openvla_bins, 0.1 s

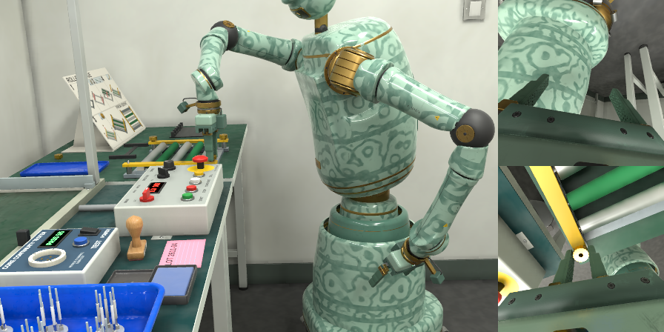R -105 -31 1499, 4 97 26, 24 -26 94, 26. L 388 303 1465, -26 62 74, -88 17 -45, 110. Base. Camera 1165, -4 -97 -25

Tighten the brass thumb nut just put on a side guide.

128 128 128 128 128 128 43 128 128 128 128 128 128 255 128 128 128
